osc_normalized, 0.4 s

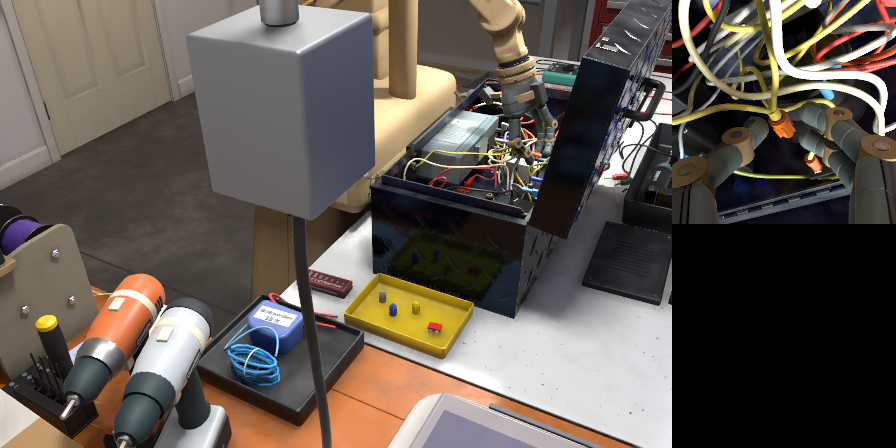R 13 424 146, 3 35 -94, -93 35 10, 19, tips 0 -17 122, 10 16 123, -10 16 123. Camera 991 669 647, -70 -46 -54, -52 85 -5

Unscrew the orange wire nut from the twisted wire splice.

[-0.007, 0.005, 0.010, 0.013, -0.313, -0.017, 0.64, 0.000, 0.000, 0.000, 0.000, 0.000, 0.000, 0.000, 0.000, 0.000]
